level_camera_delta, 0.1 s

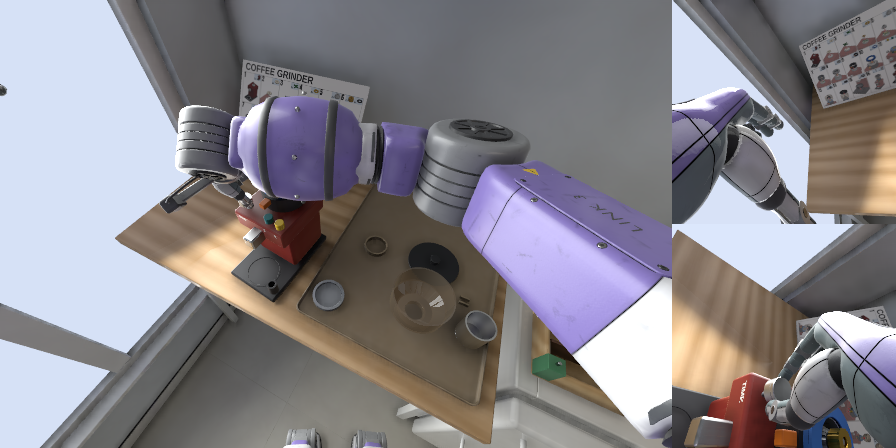R -185 376 371, 20 97 16, -62 0 78, 13, tips 15 26 124, 15 65 125, 7 45 63, -10 42 56. L -441 157 288, 0 99 11, -3 11 -99, 96, tips 15 12 123, 21 -106 124, 4 -106 125, -13 -107 122. Base. Head 1 51. Camera 580, 0 78 63, 100 0 0

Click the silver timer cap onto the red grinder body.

R500501500500500500487t500508498i501493498m500500500r500500500 L500500500 B500500500
